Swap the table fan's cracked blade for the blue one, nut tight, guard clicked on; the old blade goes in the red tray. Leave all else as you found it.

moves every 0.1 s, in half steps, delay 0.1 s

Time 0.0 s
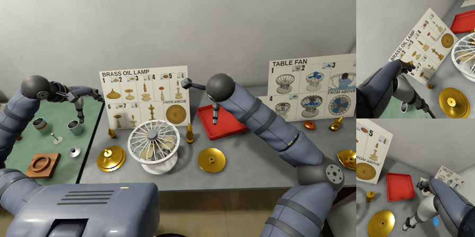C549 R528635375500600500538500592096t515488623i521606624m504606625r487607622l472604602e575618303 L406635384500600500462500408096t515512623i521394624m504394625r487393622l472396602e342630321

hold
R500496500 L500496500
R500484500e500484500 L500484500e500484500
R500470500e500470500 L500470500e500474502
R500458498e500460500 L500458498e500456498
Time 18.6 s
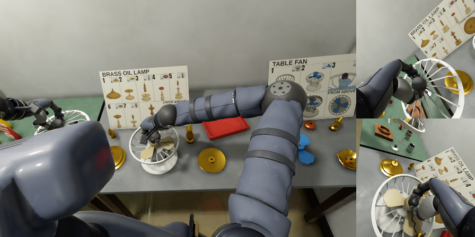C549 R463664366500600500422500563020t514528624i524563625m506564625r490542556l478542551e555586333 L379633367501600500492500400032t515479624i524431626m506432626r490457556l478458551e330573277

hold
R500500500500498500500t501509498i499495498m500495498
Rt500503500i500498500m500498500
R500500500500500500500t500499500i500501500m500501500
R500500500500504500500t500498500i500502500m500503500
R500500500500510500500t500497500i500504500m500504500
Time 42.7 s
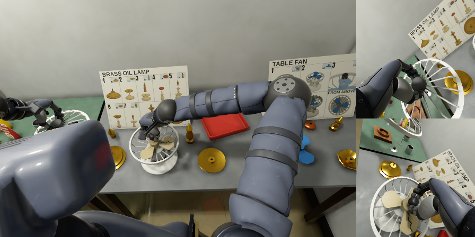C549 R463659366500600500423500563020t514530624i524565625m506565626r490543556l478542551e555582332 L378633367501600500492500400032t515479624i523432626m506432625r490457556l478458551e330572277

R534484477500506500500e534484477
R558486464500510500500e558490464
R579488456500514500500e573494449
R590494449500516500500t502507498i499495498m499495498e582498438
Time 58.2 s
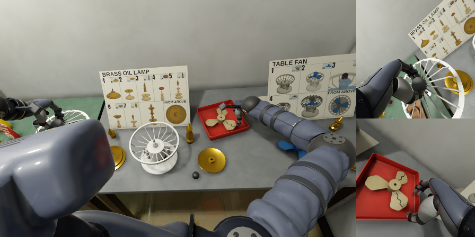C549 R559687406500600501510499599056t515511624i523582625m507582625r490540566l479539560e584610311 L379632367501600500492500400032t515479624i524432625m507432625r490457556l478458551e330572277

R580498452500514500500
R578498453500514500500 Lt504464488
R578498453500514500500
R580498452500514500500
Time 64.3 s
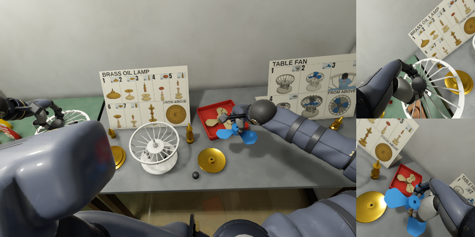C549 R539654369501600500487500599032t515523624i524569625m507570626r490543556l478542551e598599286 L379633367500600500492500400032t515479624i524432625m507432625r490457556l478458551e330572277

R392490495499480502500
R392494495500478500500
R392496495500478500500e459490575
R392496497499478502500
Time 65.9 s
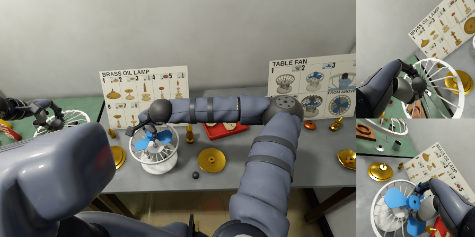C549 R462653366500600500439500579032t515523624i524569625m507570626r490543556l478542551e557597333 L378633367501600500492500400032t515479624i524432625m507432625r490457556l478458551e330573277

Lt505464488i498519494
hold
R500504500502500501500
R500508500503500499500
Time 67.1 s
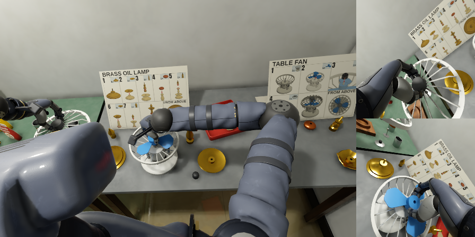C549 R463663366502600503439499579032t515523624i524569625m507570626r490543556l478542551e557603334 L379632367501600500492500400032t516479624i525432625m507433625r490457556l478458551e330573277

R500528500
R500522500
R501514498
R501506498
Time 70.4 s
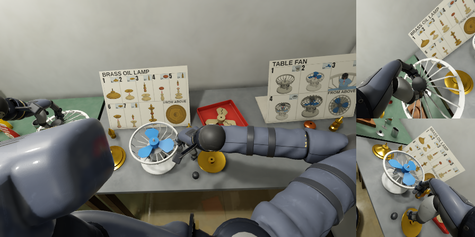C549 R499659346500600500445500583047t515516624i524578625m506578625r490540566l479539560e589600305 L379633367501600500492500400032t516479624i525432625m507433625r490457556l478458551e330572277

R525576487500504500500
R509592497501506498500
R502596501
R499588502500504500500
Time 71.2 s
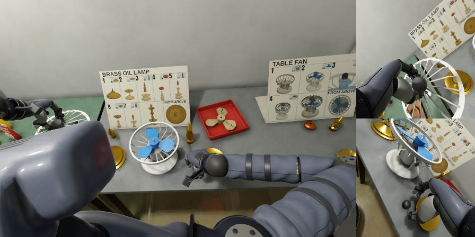C549 R503690343500600500449500586046t515516624i524577625m506577625r490540566l478539559e590616300 L379632367501600500492500400032t516479624i525432625m507433625r490457556l478458551e330572277

hold
R501500498
hold
R498506499
R498514499
R498524499
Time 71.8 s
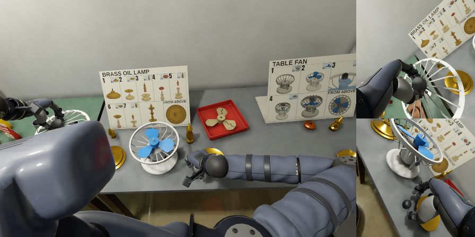C549 R503691343500600500449500586046t515516624i524577625m506577625r490540566l478539559e590617300 L379632367501600500492500400032t516479624i525432625m507433625r490457556l478458551e330572277

R498534499
R500536500
R500532500t500504500i500496500m500496500
R500522500t500512500i500488500m500488500
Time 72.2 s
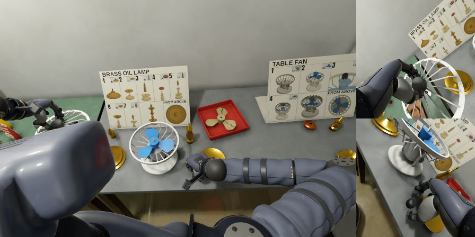C549 R503697343500600500449500586046t515516624i524577625m506577625r490540566l478539559e589620301 L379633367501600500492500400032t516479624i525432625m507433625r490457556l478458551e330572277

R498514499i500488500m500488500
Rt500510500i500487500m500487500
Rt500509500i500494500m500494500
Rt500499500i500499500m500499499
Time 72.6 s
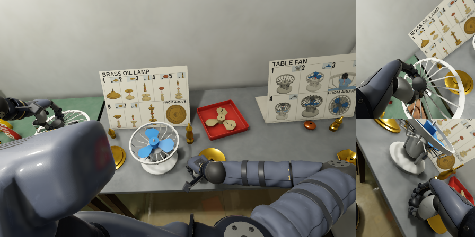C549 R503701343500600500449500586021t515527625i524562626m506564626r490540566l478539559e588622301 L379632367501600500492500400032t516479624i525432625m507433625r490457556l478458551e330572277

Rt500505498i499499499m500497498r500500499
Rt501510497i499496498m500494497r500500497l501500497
Rt501514496i499494498m500493497
Rt501510497i499496498r500500497
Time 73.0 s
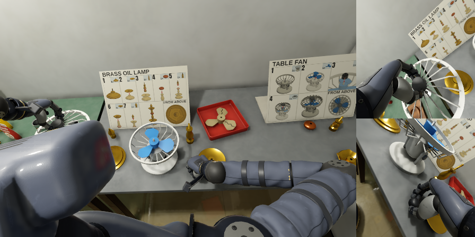C549 R503701343500600500449500586020t515528624i523562625m507564625r490540564l479539558e588622301 L379633367501600500492500400032t516479624i525432625m507433625r490457556l478458551e330572277

R501494498t500509498i499496499m499494498r500500497l501501498
R503488499l501501498
R502476501r500500497l500501498
R500462500i500496499l500500498
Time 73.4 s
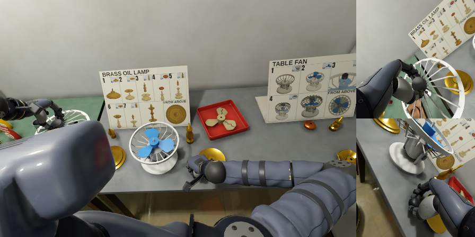C549 R503699343500600500449500586019t515528624i523562625m506564625r490540561l479540555e589621300 L379632367501600500492500400032t516479624i525432625m507433625r490457556l478458551e330572277

R500456500r500501497l500500498
R500456500
R500466500r500501498l500501498
R500478500
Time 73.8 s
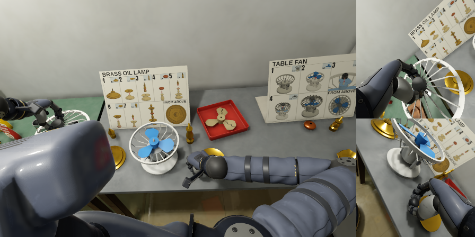C549 R503689343500600500449500586019t515528624i524561625m506564625r490541558l479540553e590616300 L379632367501600500492500400032t516479624i525432625m507433625r490457556l478458551e330572277

R500490500
Rr500501499l500501499
hold
hold
R500484500500498500500t499509497r499501499
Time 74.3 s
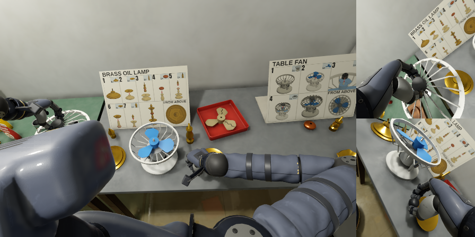C549 R503688343500600500449500586019t515528624i524561625m506564625r490542556l478542551e590616300 L379632367501600500492500400032t516479624i525432625m507433625r490457556l478458551e330572277

R500464500500496500500
R500438500500492500500
R500416500500488500500e508446494
R496404501500484500500e508440494
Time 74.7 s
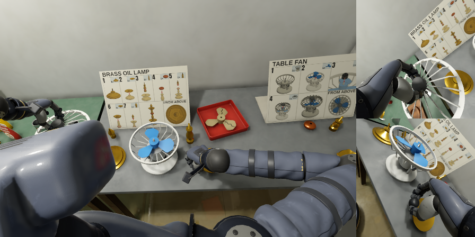C549 R503680343500600500446500584019t515528624i524561625m506564625r490542556l478542551e592611299 L379633367501600500492500400032t516479624i525432625m507433625r490457556l478458551e330572277

R490408505498482499500e504446501
R471428518498484499500t500511498i499496499m500493498r500501500e485460527
R449452530500484500500t500510498e468472555
R428474542500484500500t500509498i500497499m500494498e446480579 Lt503464487
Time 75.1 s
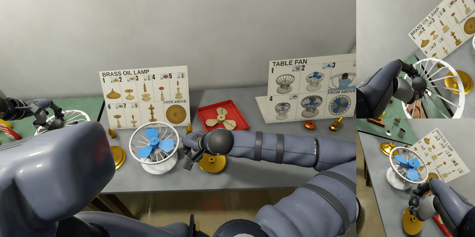C549 R500661345500600500436500577019t515528624i524561625m506564625r490543556l478542551e591600300 L379632366500600500492500400032t516479624i525432625m507433625r490457556l478458551e330572277

R415488551500484500500e437488587
R408496553500484500500e427494586
R407500550500484500500t500511497i499497499m500493497e423498578
R411502550499484502500t500512497i499496499e420500567
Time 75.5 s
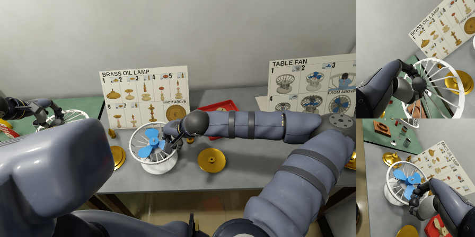C549 R480657356501600500426501567019t515528624i524561625m506564626r490543556l478542551e573597323 L378633367500600500492500400032t515479624i525432625m507432625r490457556l478458551e330572277

R419504546501486503500t500514497i499495499m500492497
R439504533502490501500
R462500522502494501500
R484500510t500511497i499496499
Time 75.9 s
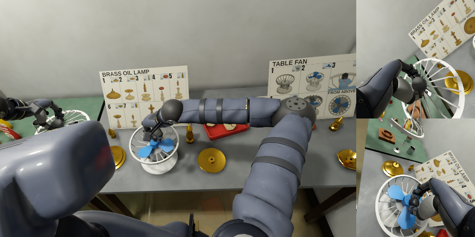C549 R465658365501600499420501560019t515528624i524561625m506564626r490543556l478542551e562597331 L378633367501600500492500400032t515479624i525432625m507432625r490457556l478458551e330572277

R497500503t500509497i499497499m500493497
hold
Rm500494498
Ri500498499
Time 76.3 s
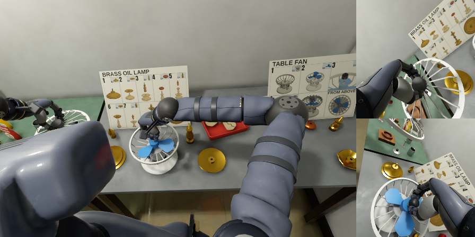C549 R462658366500600500419500559019t515528624i523560625m507564625r490543556l478542551e559597332 L379632367500600500492500400032t515479624i525432625m507432625r490457556l478458551e330572277

R501504498
R501508498
R501510498
R500512500
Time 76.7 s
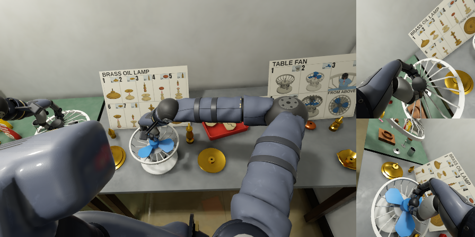C549 R462659366500600500419500559019t515528624i524561625m507564626r490543556l478542551e559598332 L379632367501600500492500400032t515479624i525432625m507432625r490457556l478458551e330572277

R500514500
R500514500 Lt504464488i496520493
R501512498
R501512498
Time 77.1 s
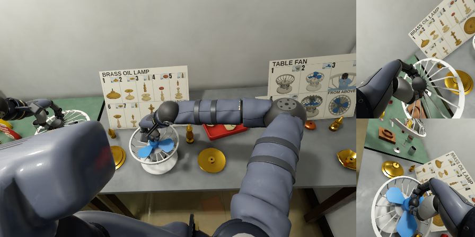C549 R462662366500600500419500559019t515528624i524561625m507564626r490543556l478542551e559600332 L379633367501600500492500400032t516479624i524432625m507433625r490457556l478458551e330572277

R500508500
R500504500
hold
hold
R502502501500508500500
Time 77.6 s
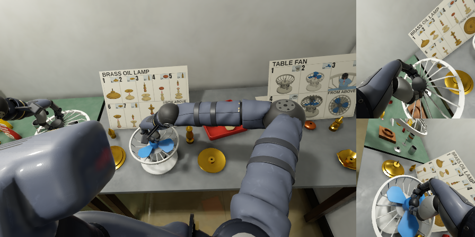C549 R462663366500600500419500559019t515528624i524561625m507564626r490543556l478542551e559600333 L379632367501600500492500400032t516479624i523432625m507433625r490457556l478458551e330572277

R504502501500516500500
R504502501500530500500t501510498i499497499m499492497
R505502504500544500500t501511497i499496499
R504504501498568499500t501512497i499495499m499491496
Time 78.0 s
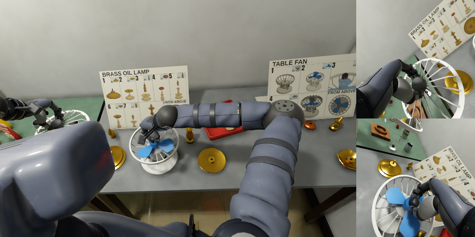C549 R462663366500600500431500572019t516529624i524561625m506564626r490543556l478542551e558602333 L378633367501600500492500400032t516479624i523432625m507433625r490457556l478458551e330572277

R504504501499592497500t500513497
R504502501501602498500t499512497i499494498
R504502501501604498500
R504502501500604500500t498512497
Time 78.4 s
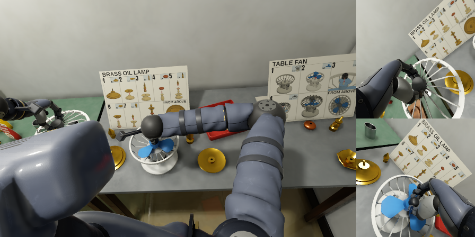C549 R463663366499600500491500600018t517529624i524561625m506564625r490543556l478542551e544605339 L378633367501600500492500400032t516479624i523432625m507433625r490457556l478458551e330572277

R503502499499604497500e405502522
R503504497499604497500e404470518
R503504497499602497500e404442512 Le500498500
R503502499499602497500
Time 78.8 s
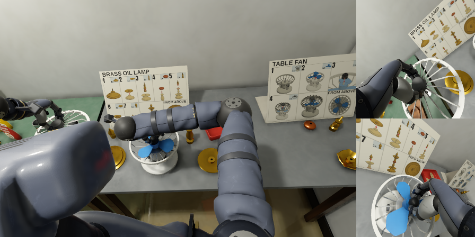C549 R463664367499600500565501576018t517529624i524561625m506563625r490543556l478542551e523600343 L378632367500600500492500400032t516479624i523432625m507433625r490457556l478458551e330572277

R503502497501602498500
R503502497500602500500e444508499
R501502496497602501500t497513496i499495499m500492497e449486496 Le500500500
R501502496498602499500e458488495 Le500500500
